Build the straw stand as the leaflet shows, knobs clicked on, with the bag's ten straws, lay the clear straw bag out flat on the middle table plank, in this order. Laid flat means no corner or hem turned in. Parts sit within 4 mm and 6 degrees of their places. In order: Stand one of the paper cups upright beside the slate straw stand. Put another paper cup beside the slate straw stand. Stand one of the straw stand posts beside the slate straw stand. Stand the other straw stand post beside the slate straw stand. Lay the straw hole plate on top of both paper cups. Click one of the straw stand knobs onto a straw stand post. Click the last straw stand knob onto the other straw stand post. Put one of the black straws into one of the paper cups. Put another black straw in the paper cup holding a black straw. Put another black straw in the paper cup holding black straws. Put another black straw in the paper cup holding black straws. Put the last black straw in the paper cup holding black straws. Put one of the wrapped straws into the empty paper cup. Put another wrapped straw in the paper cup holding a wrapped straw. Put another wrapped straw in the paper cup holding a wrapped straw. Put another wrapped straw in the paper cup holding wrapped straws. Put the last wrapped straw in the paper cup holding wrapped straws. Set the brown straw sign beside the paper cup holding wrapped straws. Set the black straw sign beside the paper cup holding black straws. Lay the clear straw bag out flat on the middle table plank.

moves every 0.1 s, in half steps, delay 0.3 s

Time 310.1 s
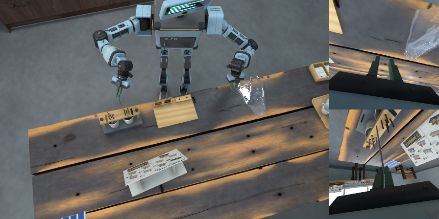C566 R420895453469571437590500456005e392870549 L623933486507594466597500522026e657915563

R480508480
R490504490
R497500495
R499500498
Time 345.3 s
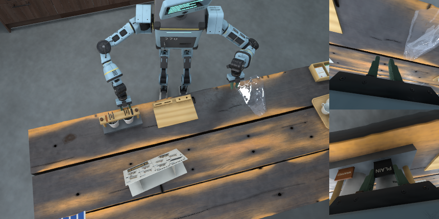C566 R426977459514585449596500528049e392892549 L623933486508594467597500523026e658914563

R500508500500500500512
hold
hold
hold
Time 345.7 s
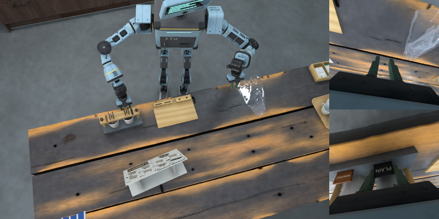C566 R426980459514585449596500528053e393893548 L623933486508594467597500523026e658914563

hold
R497484510502504499500 L515512507501498502540e516482518
R492468523502508499500 L530524515501496502540e527474537
R485454548504514499500e469470542 L553542526503492500540e532470558
R480448571507518500500e463466558 L569554534503490500529e532466573
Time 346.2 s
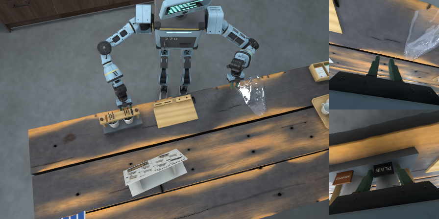C566 R426980459514585449596500528061e393893548 L623933486508594467597500523026e658914563

R484436570508520501500 L574558535504490502500
R491432563510520500500 L574558535504490502500e517480564
R497422554509522499500 L576560534504488502500e504504561
R499414550510522500500 L578564537506488501500e496520557
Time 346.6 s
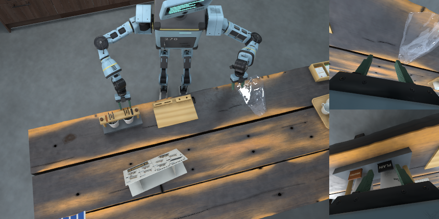C566 R424972466511586450598499520061e387888557 L631940490509595469596500528063e664907574

R501406549508522501500 L580564539504488499500
R502406550510522500500 L577564538504488499500
R502404550510522500500 L565552532503490500500
R501406549510520500500 L549540524503492500500
